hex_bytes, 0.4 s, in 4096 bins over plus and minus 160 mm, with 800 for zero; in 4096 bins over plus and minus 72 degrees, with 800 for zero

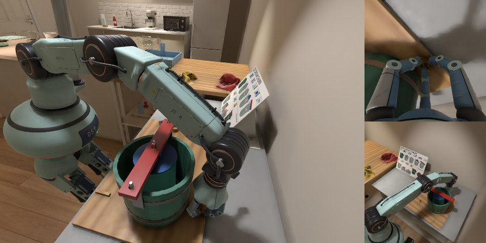R 75 486 264, -12 99 5, 7 5 -100, 16, tips 0 -16 145, 14 8 145, -15 8 145. Base. Camera 1295, 2 56 83, 100 -4 0

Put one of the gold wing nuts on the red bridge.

7E784B7CF7F9813800FE780080C8077F18007F6800800800800800800
